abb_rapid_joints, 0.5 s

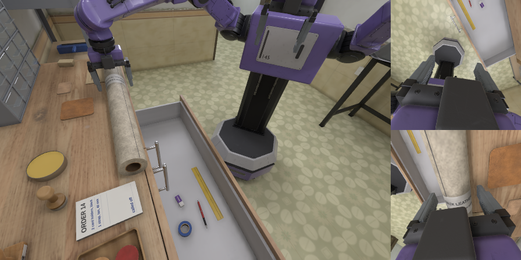R joints 129 17 -31 53 41 -91 -53, 572 -532 550, 0 0 -100, 70 -71 0, 94. L joints 137 5 79 72 94 122 -155, 421 -53 729, 0 0 -100, 0 -100 0, 94. Torso joints 550. Camera 981 -84 899, -66 -22 -72, -37 93 5
T_ROB_R: MoveAbsJ [129.3,16.9,-30.6,52.8,40.9,-90.6,-53.5], vmax, fine, tool0;
T_ROB_R: g_MoveTo 94.0;
T_ROB_L: MoveAbsJ [136.7,4.5,79.3,72.3,93.7,122.5,-155.3], vmax, fine, tool0;
T_ROB_L: g_MoveTo 94.0;
Set_torso [550.3];

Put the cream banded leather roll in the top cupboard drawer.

T_ROB_R: MoveAbsJ [126.8,17.3,-29.9,54.5,39.6,-85.5,-56.4], vmax, fine, tool0;
